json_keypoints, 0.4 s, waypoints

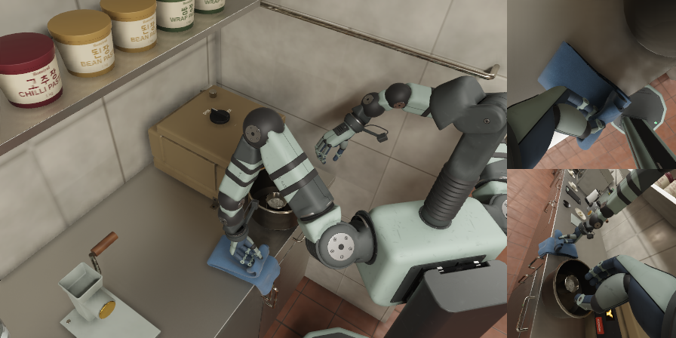R 413 90 274, -2 10 -99, -17 98 10, 28, tips 13 19 105, 17 60 105, 3 59 106, -10 60 102. L 240 338 66, -42 -67 -61, -32 -52 79, 1, tips 12 -28 105, 18 -42 105, 3 -41 106, -11 -38 103. Camera -389 519 1086, 69 -17 -71, -19 -98 5
{"right": {"points": [415.6, 78.1, 393.8, 417.4, 66.2, 272.0, 409.4, 113.6, 276.8], "thumb": [12.8, 18.7, 104.6], "index": [17.4, 59.9, 105.3], "middle": [3.1, 59.4, 105.6], "ring": [-10.3, 59.8, 102.0]}, "left": {"points": [289.7, 418.9, 139.5, 236.4, 332.9, 74.3, 242.9, 343.7, 57.9], "thumb": [12.1, -28.1, 105.0], "index": [17.7, -41.8, 105.1], "middle": [3.3, -41.0, 105.9], "ring": [-11.0, -38.0, 102.6]}}

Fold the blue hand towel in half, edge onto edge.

{"right": {"points": [415.5, 78.0, 393.9, 417.3, 66.2, 272.1, 409.4, 113.5, 276.9], "thumb": [12.9, 18.3, 103.9], "index": [17.5, 60.5, 104.7], "middle": [3.1, 59.8, 105.4], "ring": [-10.1, 59.8, 102.5]}, "left": {"points": [293.4, 419.0, 146.9, 239.7, 331.8, 83.6, 245.9, 341.9, 67.5], "thumb": [18.9, -70.2, 79.0], "index": [14.9, -17.7, 91.2], "middle": [4.7, -26.9, 96.9], "ring": [-10.9, -38.7, 102.5]}}
